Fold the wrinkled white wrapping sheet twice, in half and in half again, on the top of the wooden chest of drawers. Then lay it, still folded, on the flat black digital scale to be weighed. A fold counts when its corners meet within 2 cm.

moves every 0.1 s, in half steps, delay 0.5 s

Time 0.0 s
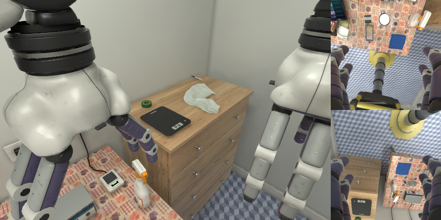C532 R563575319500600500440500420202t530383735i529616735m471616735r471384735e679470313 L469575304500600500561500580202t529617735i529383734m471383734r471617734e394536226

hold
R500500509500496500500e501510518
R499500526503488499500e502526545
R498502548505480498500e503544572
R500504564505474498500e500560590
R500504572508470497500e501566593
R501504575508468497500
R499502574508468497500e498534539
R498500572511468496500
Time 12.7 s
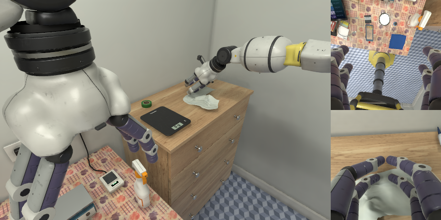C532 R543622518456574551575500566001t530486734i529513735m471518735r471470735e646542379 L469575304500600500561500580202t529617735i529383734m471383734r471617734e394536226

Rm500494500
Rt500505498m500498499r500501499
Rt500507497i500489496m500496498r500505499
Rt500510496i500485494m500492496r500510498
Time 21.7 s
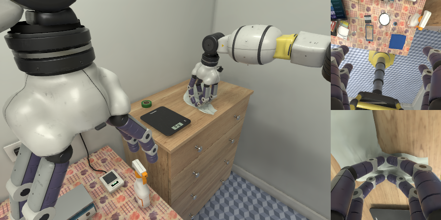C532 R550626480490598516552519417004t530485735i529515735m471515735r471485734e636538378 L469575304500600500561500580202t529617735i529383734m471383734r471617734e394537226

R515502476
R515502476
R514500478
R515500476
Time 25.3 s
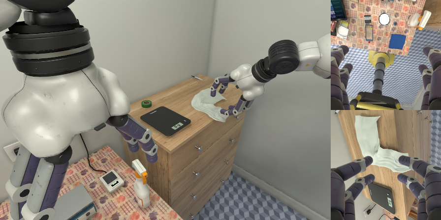C532 R573607444466575556540566436071t529452735i529548735m471548735r471452734e708533355 L469575304500600500561499580202t529617735i529383734m471383734r471617734e394537226

R517556477525500518500
R511558485520500514500
R506550492514498508500
R503530497
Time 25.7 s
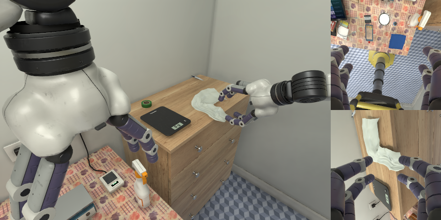C532 R579611435457557570531582452071t529452735i529548735m471548735r471452734e727554347 L469575304500600500561500580202t529617735i529383734m471383734r471617734e394537226

R503512499
R502502501498500499500
hold
hold
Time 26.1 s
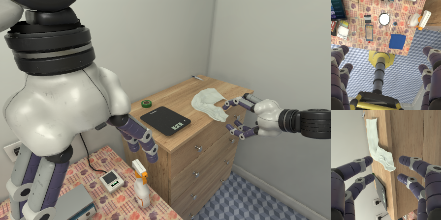C532 R582621430452539578521592467071t529452735i529548735m471548735r471452734e736573340 L470575304500600500561500580202t529617735i529383734m471383734r471617734e394537226

hold
hold
R497502507
R492506514500498500500e491498509 Le500498500
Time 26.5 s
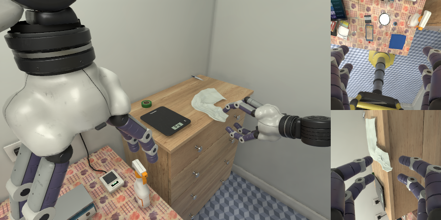C532 R582624430451537579520593468071t529452735i529548735m471548735r471452734e737575339 L469575304500600500561500580202t529617735i529383734m471383734r471617734e394536226

R489508515
R490508513e491508509 Le500500500
R492504514
R492506514500498500500
R490504513e495504506 Le500500500
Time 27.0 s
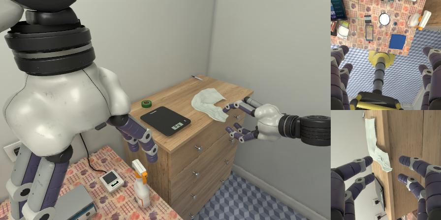C532 R582624431451538579520593468071t529452735i529548735m471548735r471452734e737574339 L469575304500600500561500580202t529617735i529383734m471383734r471617734e394537226

R491504511
R486510520500498500500
R480510530500496500500
R482512529
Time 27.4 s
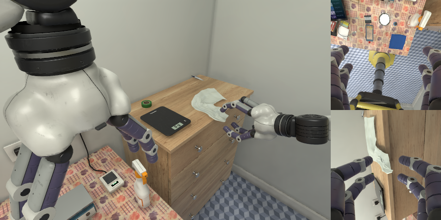C532 R580625434450538578521592468071t530452735i529548735m471548735r471452734e735574342 L469575304500600500561500580202t529617735i529383734m471383734r471617734e394536226

R486508520498498499500
R493502510
R499500502
hold
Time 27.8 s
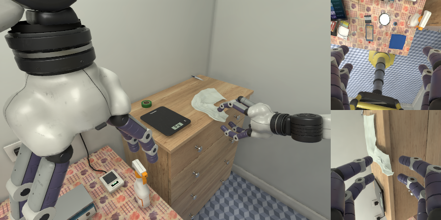C532 R577627437449538577521593469071t530452735i529548735m471548735r471452734e732574344 L469575304500600500561500580202t529617735i529383734m471383734r471617734e394536226

hold
hold
hold
Rt500505500i500495500m500494500r500505500
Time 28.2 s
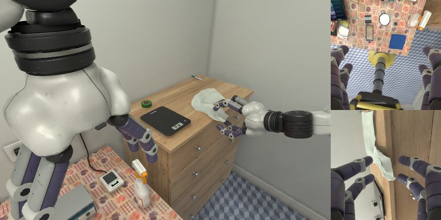C532 R574628442448539576522592468071t529452735i529548735m471548735r471452734e729572348 L469575304500600500561500580202t529617735i529383734m471383734r471617734e394536226

hold
Rt500505500i500495500
Rt500505500i500495500m500494500r500505500
Rt500505500i500495500m500495500r500505500
Rt500505500i500495500m500495500
Rt500505500i500495500m500495500r500504500
Rt500505500i500495500m500495500r500504500
